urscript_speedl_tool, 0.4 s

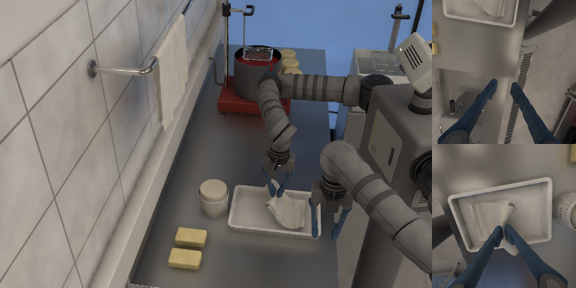R 190 1059 1134, 0 100 0, -99 0 17, 5. L 276 913 822, 0 100 0, 98 0 -19, 33. Camera 1168, -1 60 80, 100 2 0

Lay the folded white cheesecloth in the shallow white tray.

speedl(in_tool([0.001, 0.090, 0.107, 0.00, 0.00, 0.00]), a=5) # right
rq_move(247) # right
speedl(in_tool([0.000, 0.000, 0.000, 0.00, 0.00, 0.00]), a=5) # left
rq_move(187) # left
